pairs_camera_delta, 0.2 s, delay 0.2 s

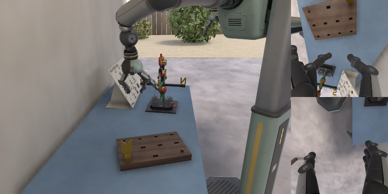R 490 -449 1552, 3 93 36, -99 -3 15, 126, tips 0 -75 145, 23 74 147, 0 74 147, -23 74 147. L -48 -33 986, 8 89 44, -100 6 6, 41, tips 0 30 145, 23 -102 129, 0 -28 147, -23 -101 131. Base. Camera 609, -2 -93 -36

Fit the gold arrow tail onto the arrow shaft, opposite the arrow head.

R: position x=+0 y=+0 z=+0 middle middle_x=+0 middle_y=+0 middle_z=+0 ring ring_x=+0 ring_y=+0 ring_z=+0 | L: position x=-8 y=+31 z=-20 rotation rx=+0.8 ry=-16.5 rz=-6.1 grip=+1 thumb thumb_x=+0 thumb_y=+0 thumb_z=+0 index index_x=+0 index_y=+0 index_z=+0 middle middle_x=+0 middle_y=+0 middle_z=+1 ring ring_x=+0 ring_y=-3 ring_z=-3 | base forward=+0 left=+0 turn_left=+0.0
